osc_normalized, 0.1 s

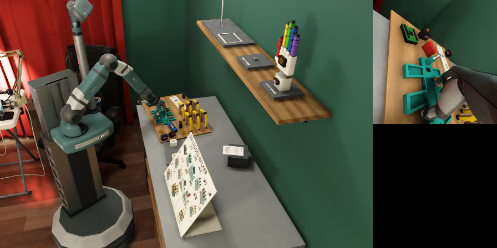R 85 597 25, 24 7 -97, -27 96 0, 40, tips 15 9 124, 15 84 125, 6 44 75. Base. Camera 1543 -539 1258, -60 55 -58, 68 73 0

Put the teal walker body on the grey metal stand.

[0.000, 0.000, 0.000, 0.000, 0.000, 0.000, 0.35, 0.000, 0.010, 0.000, 0.000, -0.013, 0.001, 0.000, 0.000, 0.000, 0.000, 0.000, 0.000]
